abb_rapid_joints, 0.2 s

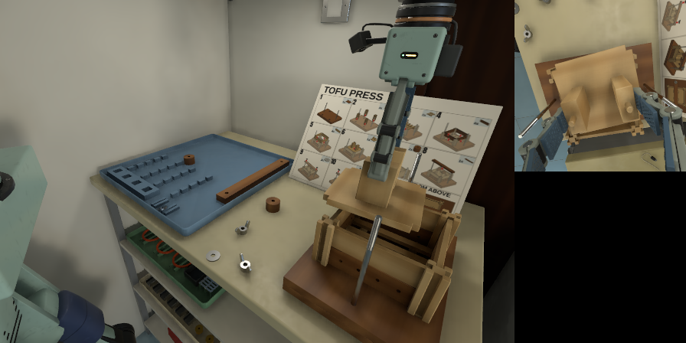R joints -2 44 -29 74 21 67 35, 601 -161 216, 0 0 -100, 90 44 0, 93. Torso joints 405. Base. Camera 232 -384 382, 45 77 -46, 87 -49 2
MoveAbsJ [-1.5,43.6,-29.1,74.1,21.1,67.5,34.9], vmax, fine, tool0;
g_MoveTo 93.2;
Set_torso [405.2];
Set_base [0.0,0.0,0.0];

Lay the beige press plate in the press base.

MoveAbsJ [1.5,46.1,-29.5,71.5,22.3,67.6,36.4], vmax, fine, tool0;
g_MoveTo 80.1;
Set_base [-0.1,-0.2,0.0];
